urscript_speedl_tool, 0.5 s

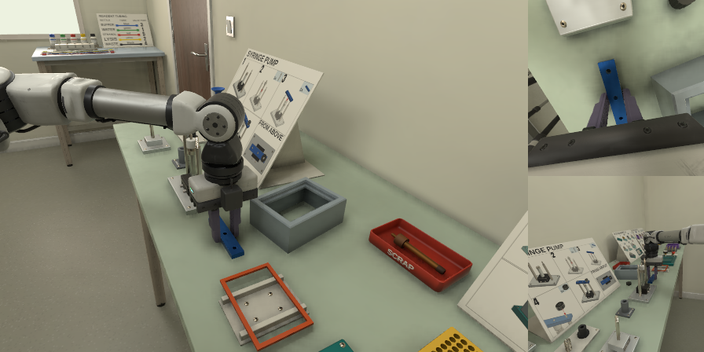R -61 384 483, 0 100 0, 88 0 48, 26. Base. Camera 397, 2 48 88, 100 -3 0

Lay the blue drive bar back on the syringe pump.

speedl(in_tool([0.000, -0.001, -0.020, 0.00, 0.00, 0.00]), a=5)
rq_move(254)
set_base([0.000, 0.000, 0.000])
